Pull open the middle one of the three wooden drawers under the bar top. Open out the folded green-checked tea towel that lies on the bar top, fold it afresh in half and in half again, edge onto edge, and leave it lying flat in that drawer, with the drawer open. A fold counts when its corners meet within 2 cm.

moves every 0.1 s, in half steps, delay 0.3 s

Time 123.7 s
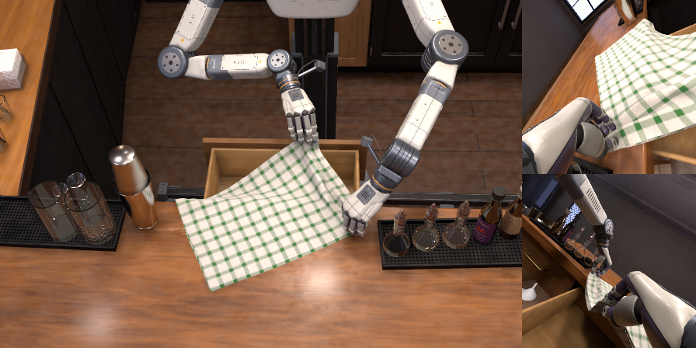C552 R504837543517581444523441423000t517540625i521555627m505552626r487547622l472549609e410825611 L529846480500600500585500553007t515466625i521445625m504443625r488445622l472444609e588786562

L498498500t500498500i500506499m500505500
L500494500t500499499m500506499e504492499
L500486502t500496499i500503499m500504499e509486498
L500478502t502483495i499508497m500503498
L501472504t503471489i498513494m501505496
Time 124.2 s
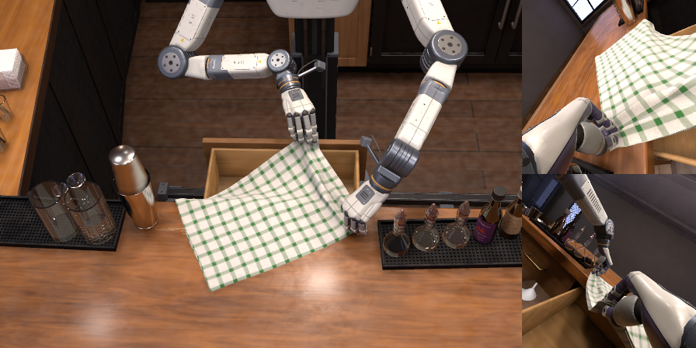C552 R504837543517581444523441423000t517540625i521555627m505552626r487547622l472549609e410825611 L529846480500600500585500553001t515466625i521449626m504448626r488452622l472451610e588785562

L502468509500498502500t504465483i497518491m501507495
L502460511498494502500t504467484i497519491
L500460510497488504500
L502464511497486506500t504469485
L500478508
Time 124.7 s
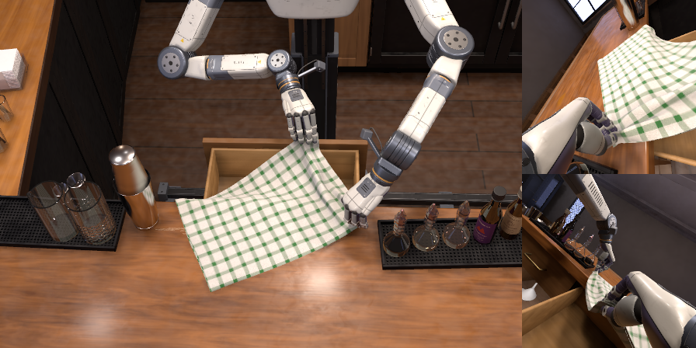C552 R504837543517581444523441423000t517540625i521555627m505552626r487547622l472549609e410825611 L529838481499600499584501554000t515461624i522449626m504450625r488453622l472451610e593781562

hold
hold
hold
hold
hold
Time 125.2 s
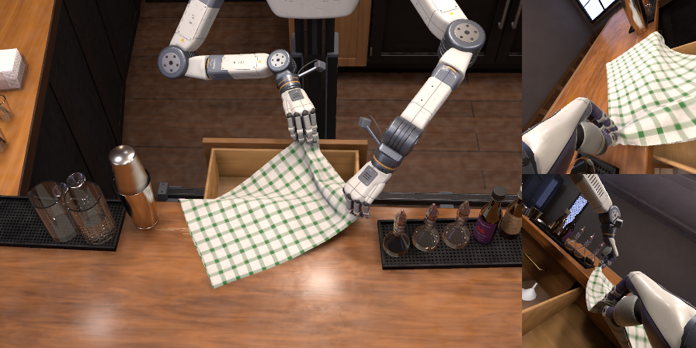C552 R504837543517581444523441423000t517540625i521555627m505552626r487547622l472549609e410825611 L529833483497600498580504560000t515461624i523448626m504450625r488453622l472451610e598779563

hold
R481480494508498491500 L501484506500494502500
R461460488514494482500e446454496 L502466511497490504500
R446444484517492477500 L501448516495488503500
R442440483519492473500 L500444522495486503500e538464513
R440432482522492472500 L501438525497484506500
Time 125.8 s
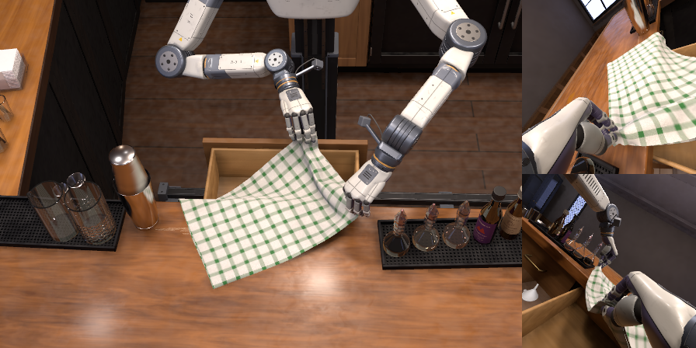C552 R501834542523582448521444420000t517540625i521555627m505552626r487547622l472549609e405821611 L529829484496600497578505562000t515461624i523448626m504450625r488453622l472451610e600777564

R440428482522492470500 L503436527497484506500
R444426483520492469500 L503434529497484504500
R445424481520492469500 L502428531497484504500
R447418482520494469500e447412520 L501422535495484503500
R448412482519494467500e457416522 L501418539495482503500
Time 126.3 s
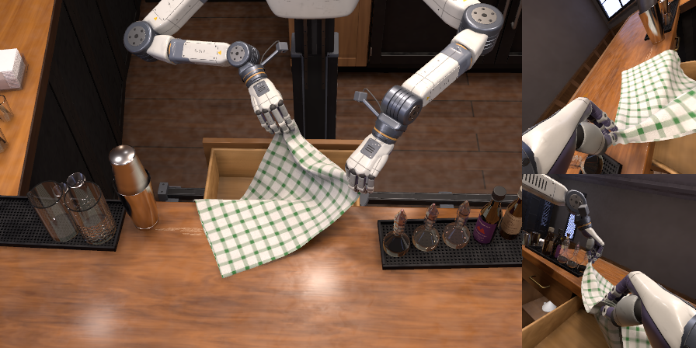C552 R488818539545582464515453413000t517540625i521555627m505552626r487547622l472549609e390806612 L529815489493599493570510571000t515461624i523448626m504450625r488453622l472451610e608770567

R454408485516496469500e465426524 L502414543497482504500
R460406488516498470500 L503412545498482502500
R465406493514500472500 L503412549500484502500e517456516
R469404494511500474500 L504408552500484502500e517452518
R471404494511500474500 L504410552500486502500e513452517
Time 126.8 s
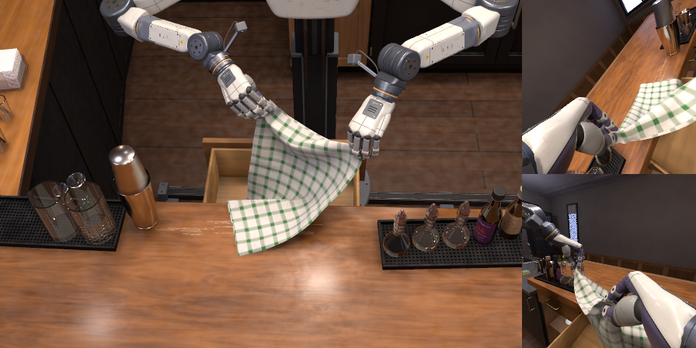C552 R475793535570569480507465406000t517540625i521555627m505552626r487547622l472549609e376782619 L530792500492599487556515582000t515461624i523448626m504449625r488453622l472451610e616759572

R473406495511502474500 L504410552498486500500
R474408495511504474500 L504410554498484500500
R476410495511504474500 L504412554500484500500
R475410491510506471500 L504414552500484502500
R476416485512506470500 L503420547498482502500
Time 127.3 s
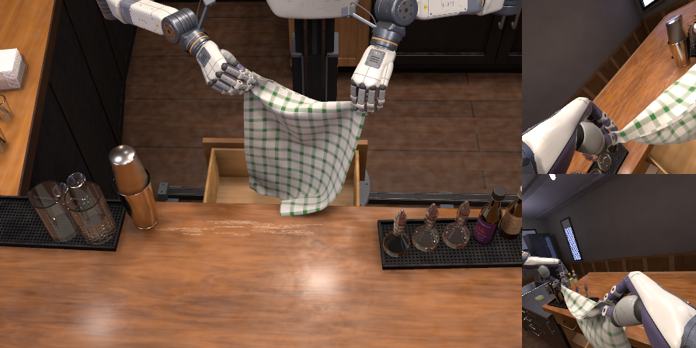C552 R468767534584552484498474403000t517541625i521555627m505551626r487547622l472549609e373773623 L531768514492598484543518588000t515461624i523448626m504449625r488453622l472451610e620747576

R481442474514506468500 L501444529494480501500
R485470460514506470500 L499470504491480502500e489472502
R491494443513506476500 L498492467489484502500
R493506429510504481500 L497502440489488502500
R496510424507504485500e524516452 L498510426489492502500
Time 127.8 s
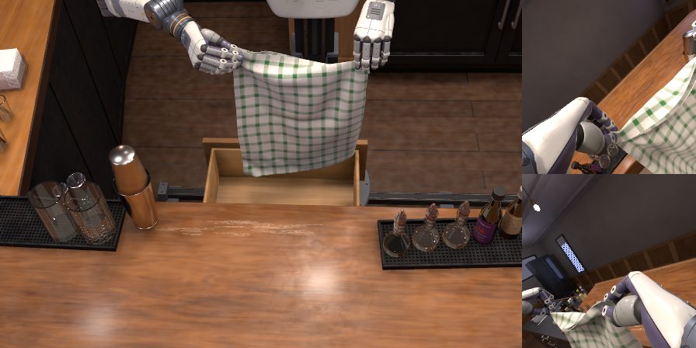C552 R463749529594529484488487402000t517541625i521555627m505551626r487547622l472549609e374772620 L532751523493597479528522593000t515461624i523448626m504449625r488453622l472451610e618737578

R496508424506504489500t502532484e526512450 L498510424489494502500
R496506428506504491500e528508448 L498506428487494502500
R495506432503504494500 L496506434487494504500
R494504434503506496500 L498506436489494502500
R496504434503506496500 L498506438489496502500
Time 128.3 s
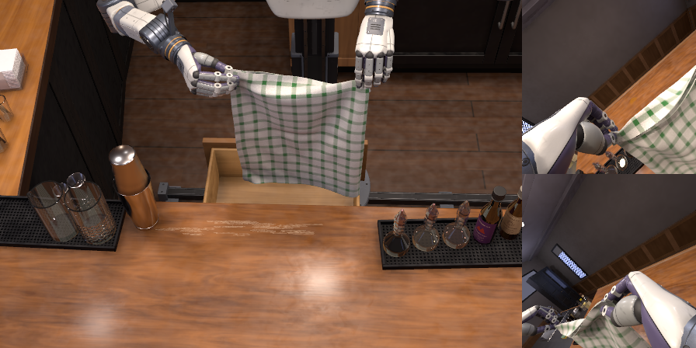C552 R461750510597518483484496401000t517541625i521555627m505551626r487547622l472549609e380776608 L531752505494595469520531593000t515461624i523448626m504449625r488453622l472451610e613739574

R498504435502506498500 L498504438489496502500e480504486
R498504436502504498500 L498504438491498502500
R497504442502504500500 L498502445492498500500
R498504447502504500500 L498504449492498500500
R497502455502504500500 L496502456494498501500
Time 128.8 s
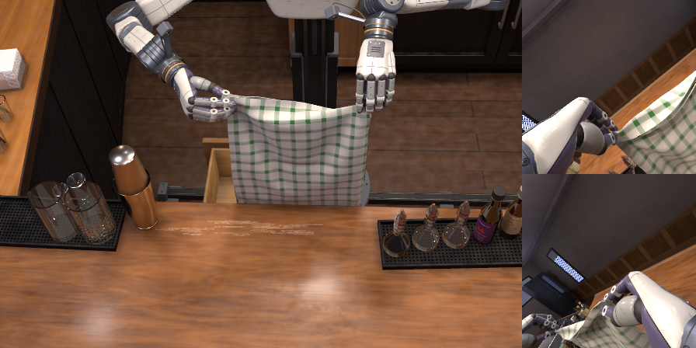C552 R460751494597516480480498402000t517541625i521555627m505551626r487547622l472549609e387778598 L530754490493592462516539591000t515461624i523448626m504449625r488453622l472451610e609741570

R499500465502504500500 L499502465496498501500
R498500479 L499500482
L501500494
L500498502
hold
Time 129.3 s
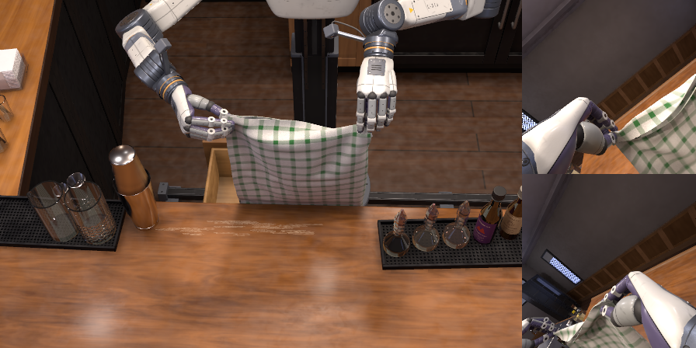C552 R460752482596517478477500403000t517541625i521555627m505551626r487547622l472549609e394778589 L530754478493590457514543589000t515460624i523448626m504449625r488453622l472451610e604743567

hold
hold
hold
hold
hold
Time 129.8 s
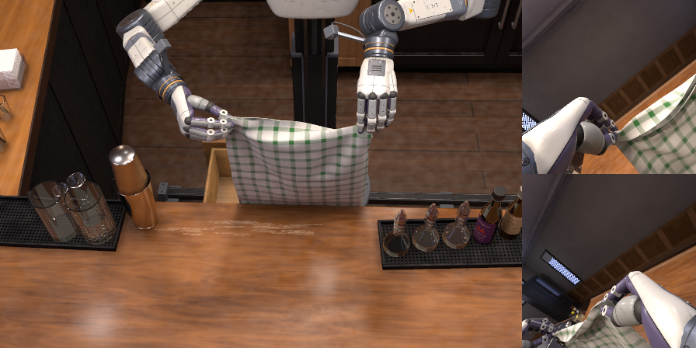C552 R460752482596517477477500403000t517541625i521555627m505551626r487547622l472549609e395778588 L530754478493590457514543589000t515461624i523448626m504449625r488453622l472451610e603743567

hold
hold
hold
hold
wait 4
R500506480500504500500 L498506479498500502500
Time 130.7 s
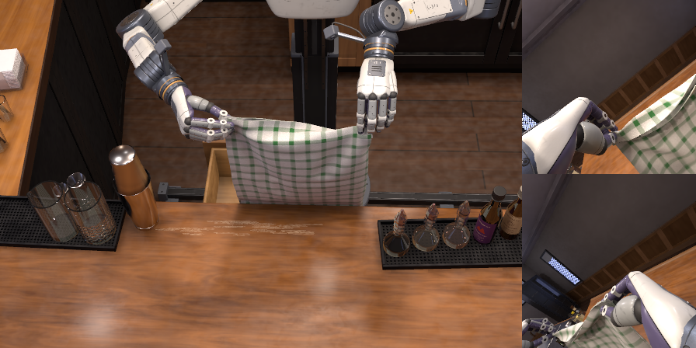C552 R460752482596517477477500403000t517541625i521555627m505551626r487547622l472549609e395778588 L530754478493590457514543589000t515460624i523448626m504449625r488453622l472451610e603743567

R500512459500510500500 L498512459496500501500
R499522443500514500500 L497522442496498501500e472510484
R498530438500516498500 L498530436496498501500e470512484
R497540442499516496500 L497540440496498499500e470518484
R497546451499518494500 L498546447496496499500
R498556459499518494500 L498552457
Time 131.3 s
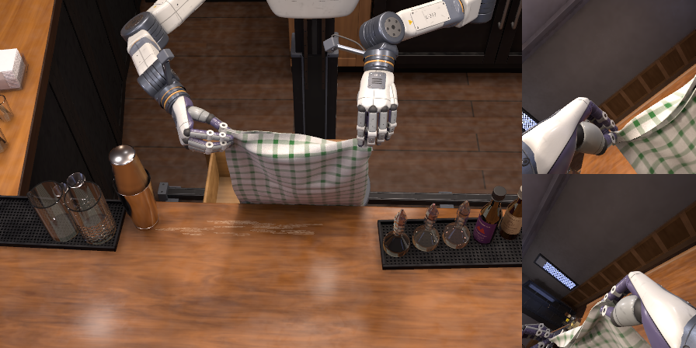C552 R459756471594517469469500405000t517541625i521555627m505551626r487547622l472549609e400778584 L529758468493589455513546588000t515460624i523448626m504449625r488453622l472451610e598745564

R499560465497516493500e515520495 L499558465
R499564473495514495500 L499564471500498500500
R499568482494512497500 L500566480
R500568488496510497500 L498568487
R500564492496508499500 L500564492e498526498
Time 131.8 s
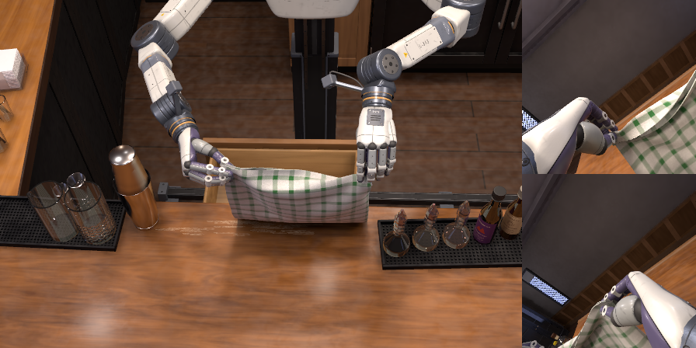C552 R459770460589511456456500410000t517541625i521555627m505551626r487547622l472549609e405783581 L529772457494588454512547588000t515460624i523448626m504449625r488453622l472451610e592753560

R501554496496506501500 L499554496
R500544500496506501500 L500542498
R500526500 L500526502
hold
hold
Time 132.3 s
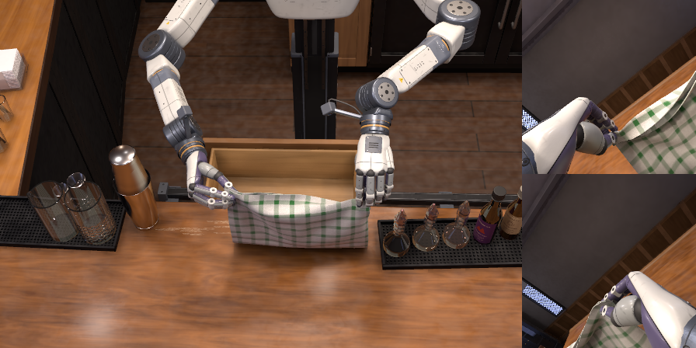C552 R459784458586509450450497413000t517541625i521555627m505551626r487547622l472549609e407790582 L528787454494588454511547588000t515460624i523448626m504450625r488453622l472451610e591759560

hold
hold
hold
hold
hold
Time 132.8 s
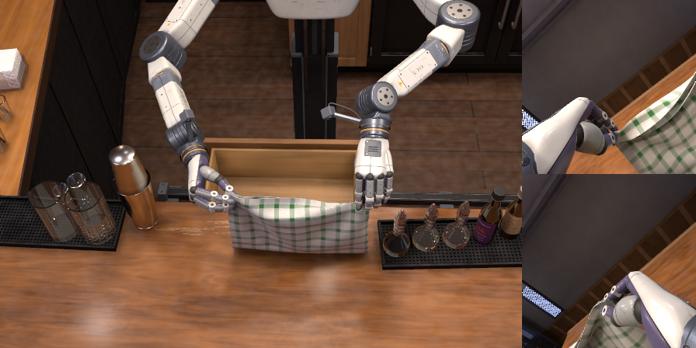C552 R458786458586509449449496414000t517541625i521555627m505551626r487547622l472549609e408792582 L528789454494588454511547588000t515460624i523448626m504450625r488453622l472451610e591761560

hold
R500518502496500501500 L500518500
R501540506491500502500 L500538500502500500500
R502556511487500506500 L500554502504500499500
R501558515484498507500 L501556506506500499500
R501558527482496511500 L500554520508500500500
R501552537477494514500e533556521 L502550533510500500500e517512505
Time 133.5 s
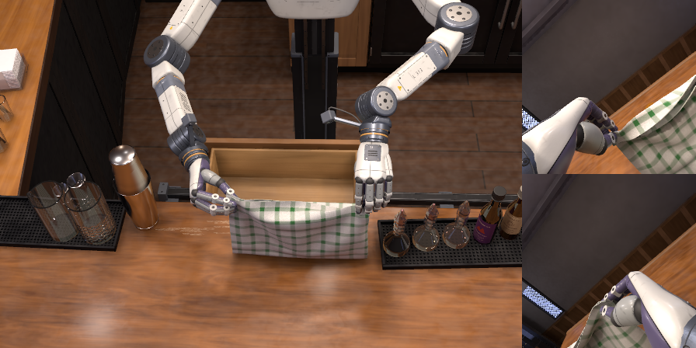C552 R459793459586508449450491414000t517541625i521555627m505551626r487547622l472549609e412801584 L529795455494589455511546588000t515460624i523448626m504449625r488453622l472451610e591764559

R501544547477490516500e548568538 L502544543511500498500e523506508
R498540551477490516500e552570538 L503542547511500498500
R500548551481490517500 L503542547513500498500
R503538547479490516500 L504540544513498498500
R503542549479488514500 L500540543513498498500
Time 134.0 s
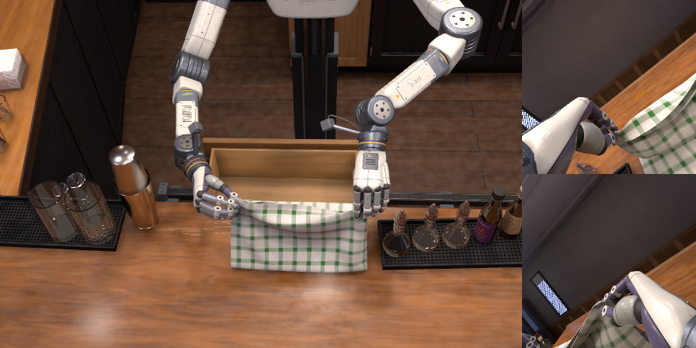C552 R459806469588509453458470414000t517541625i521555627m505551626r487547622l472549609e424821593 L529808464495593462512538592000t515460624i523448626m504449625r488453622l472451610e595768561

R503540549479488514500 L502538543513500498500
R501536547481488513500 L502534543512500500500
R503532545484490511500 L503530539510498500500
R503528539486492510500 L502526533508498500500e509498504
R502522531486492508500 L501522527509498498500e506500503
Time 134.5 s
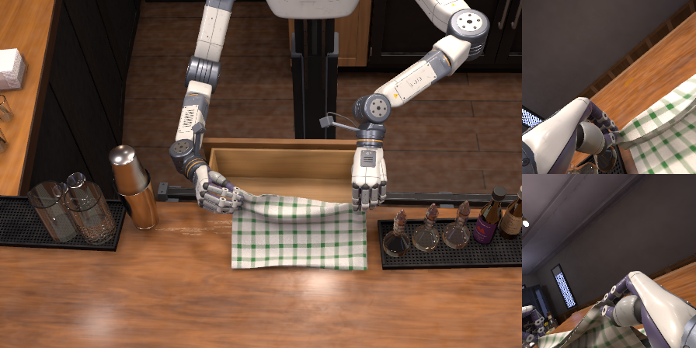C552 R460816482591513460471450418000t517541625i521555627m505551626r487547622l472549609e429829601 L530818475497596472511528595000t515460624i523448626m504450625r488453622l472451610e600771563

R501512518 L499512516e504502503
R499506506498498502500 Le500500500
R500502500
hold
hold
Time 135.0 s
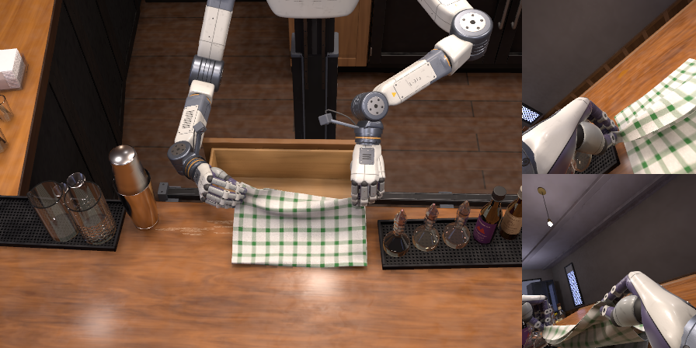C552 R460821489592515463478441422000t517541625i521555627m505551626r487547622l472549609e430832605 L530823481498597477510523597000t515460624i523448626m504450625r488453622l472451609e602772564

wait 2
R502500509500498502500 L502502500
R505502515 L504504503502500500500
R506502522498498502500 L505504505
R506502522498498502500 L503504507502500500500
R506502522498496502500 L503504507
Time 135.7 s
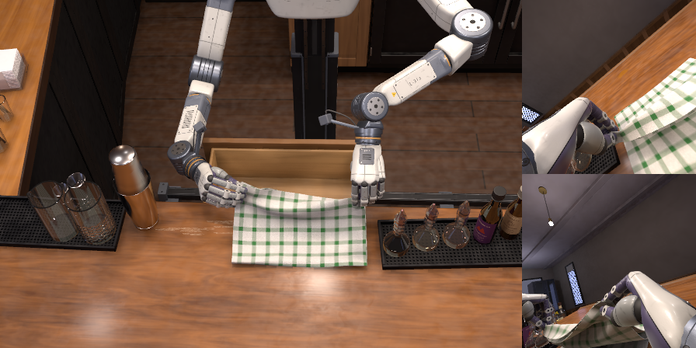C552 R461821490592516464480441422000t517541625i521555627m505551626r487547622l472549609e430833606 L530823481498598478510522597000t515460624i523448626m504450625r488453622l472451610e602772564

R505502517 L503504505
R502500509
hold
hold
hold
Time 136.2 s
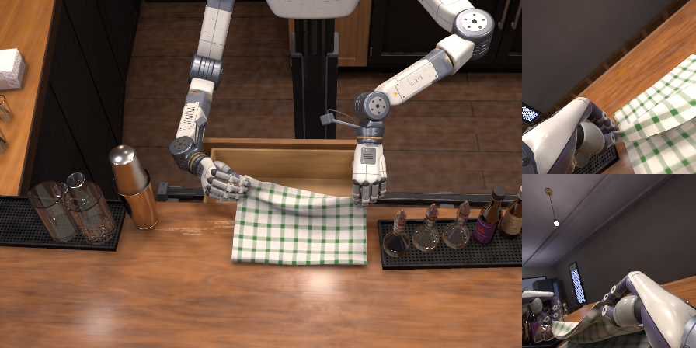C552 R462822495592516465482440422000t517541625i521555627m505551626r487547622l472549609e429834610 L531824483498598479510521597000t515460624i523448626m504450625r488453622l472451610e603772565

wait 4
R498518508495496507500 L500514508506500499500
R499536516489494514500 L501532516511498498500
R498550522486494518500 L502544523513498498500
R498552522484494519500e497502506 L502546523513498498500
R498550522482494517500 L504544523515496499500
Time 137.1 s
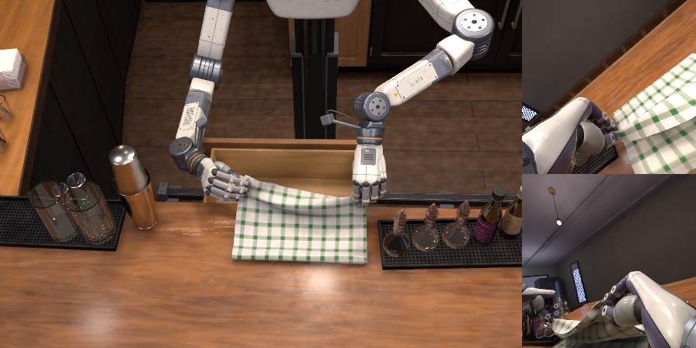C552 R462824496592519467485437424000t517541625i521555627m505551626r487547622l472549609e429834609 L531826484498598481510519598000t515460624i523448626m504450625r488453622l472451610e603772565

R498544520485496513500 L502540519514496501500
R499540518488498512500 L501536516512496500500
R501536515488500512500 L501532516513498498500
R500532512488500510500 L499528514511498498500
R500526510491500506500 L500522510508498500500e493502497
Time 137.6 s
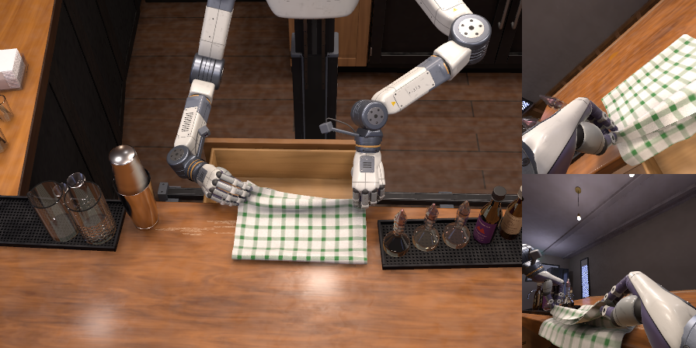C552 R461838502590528467499425433000t517541625i521555627m505551626r487547622l472549609e430836611 L532838490499600494507506600000t515460624i523448626m504450625r488453622l472451610e602777565

R499514506 Le494500497
R500506502500500502500 L502504502
hold
hold
L502504498
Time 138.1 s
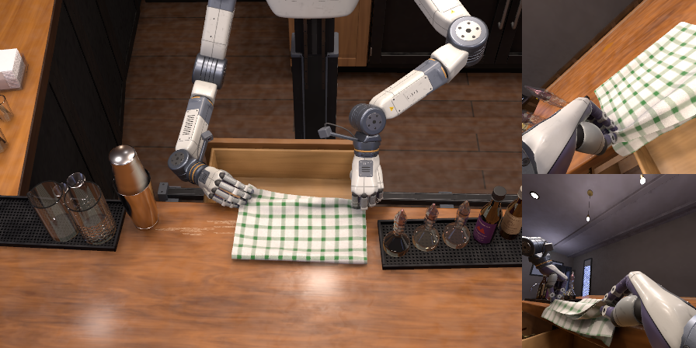C552 R461843504589530465502421439000t517541625i521555627m505551626r487548622l472549609e432836612 L532842493500600500506500600000t515460624i523448626m504450625r488453622l472451610e601778565

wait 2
Rt500521490i499485494m499499497r499505500l498506501 Lt503480491i497511495m500500498r499494501l498494501
R500500498t498497498i500505499m499513500r499519501l497517502 Lt501503499i498491501m500486501r499483501l497485502
Rt498478500i499519499m499524500r500530501l500527500 Lt500521500i499478500m500474501r500473500l499473500
Rt498473500i499523498m500521500r500520499 Lt501526501i499475499r500475499l501478499
Rt499476501i499520499m500517500r502509498 Lt500523501i500479498m500484500r501484499
Rt500490500i500508499m500507500r501505498l502507499 Lt500510500i500491499m500494500l502492499
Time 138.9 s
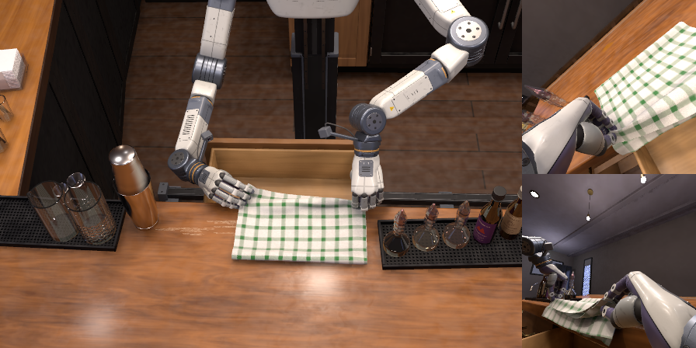C552 R462843504588531465503421438009t516537623i521560626m504563626r486565624l470565611e432836612 L532843493500600500506500600010t515464623i521440627m504437625r487437623l470436611e601778565

Rt500498500m500503500 Lt500502500i500498500
hold
Rl500501500
hold
R500498498
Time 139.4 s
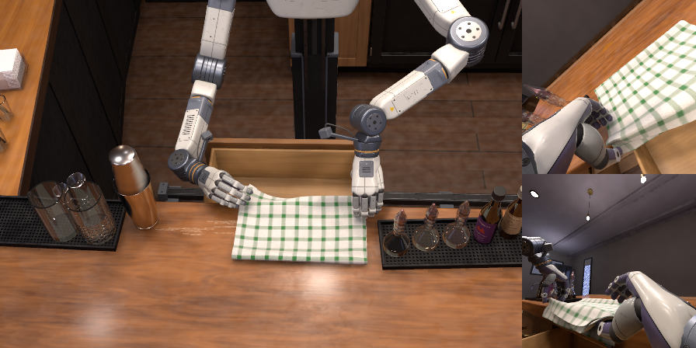C552 R462843504588531465503421438049t515515624i521578625m504578625r488578621l473580609e431836612 L532843493500600500506500600049t515485624i521421625m504421626r488421622l473419610e601778565

R500496498
R500496498
R498496498
R498496498 L500498500
R498496498 L500494500
R496496499 L500488502
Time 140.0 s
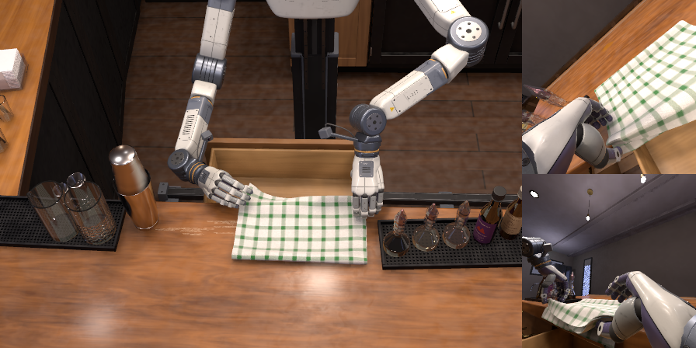C552 R462843503588531465503421438048t515515624i521578625m504578625r488579621l473581609e431836611 L532843493500600500506500600048t515485624i521422625m504421626r488421622l473419609e601778565

R492494500 L500482502
R487492502 L499474504
R485492503 L497468504
R485492505 L496470501
R487494506 L496476499
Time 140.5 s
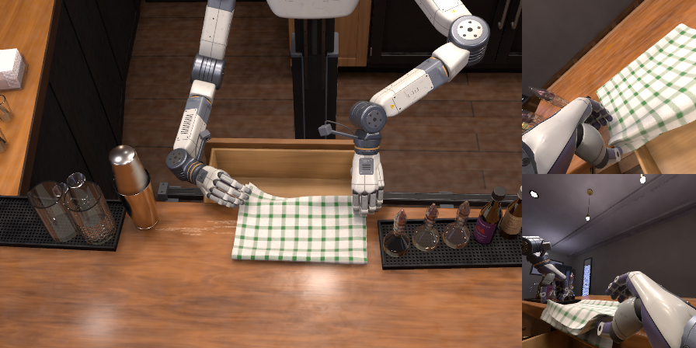C552 R460841503588531465503421438048t515515624i521578625m504578625r488579621l473581609e430836611 L532839493500600500506500600048t515485624i521422625m504421626r488421622l473419609e602776565

R491496502 L496484499
hold
hold
hold
hold
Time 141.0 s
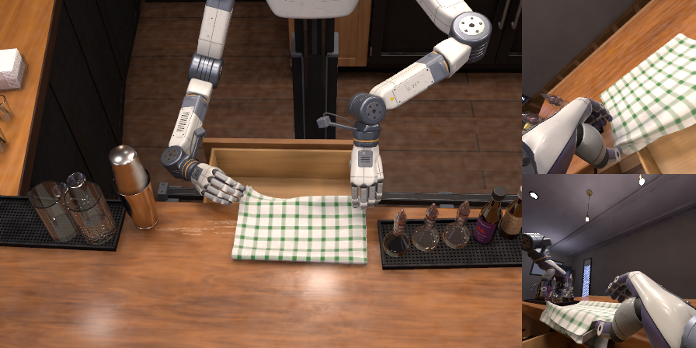C552 R457840504588531465503421438048t515515624i521578625m504578625r488579621l473581609e429835612 L531834493500600500506500600048t515485624i521422625m504421626r488421622l473419609e602774564

hold
hold
hold
R498500500 L500504502
R493500503 L501518506e500502500
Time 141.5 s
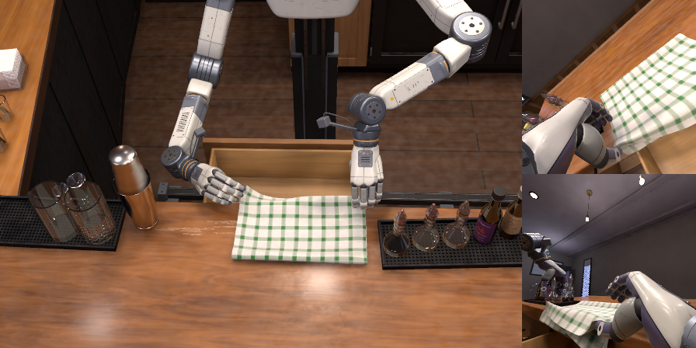C552 R457840504588531465503421438048t515515624i521578625m504578625r488579621l473581609e429835612 L531834493500600500506500600048t515485624i521422625m504421626r488421622l473419609e602774564

R487500504 L502534513e504508503
R483500505 L503540515
R480498506 L503538517
R480494506 L502528521
R481492504 L501520527
R484486501502502502500 L500510533
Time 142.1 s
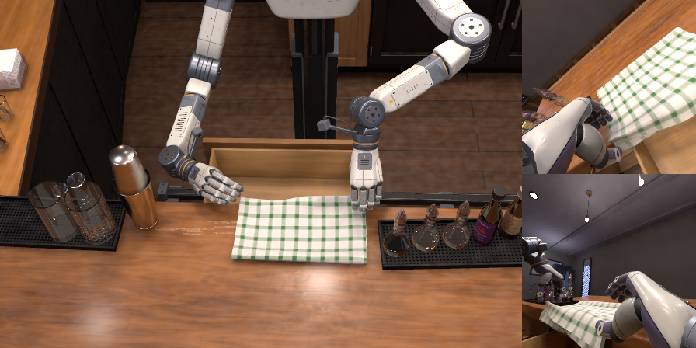C552 R454840505588531465503421438048t515515624i521578625m504578625r488579621l473581609e427835613 L531841496500600500506500600048t515485624i521422625m504421626r488421622l473419609e603777565

R486478499504504503500 L501506537
R492476500504504503500 L503506537
R496480501504502503500 L501506537
R500490500e487496506 L500500533
L499492528
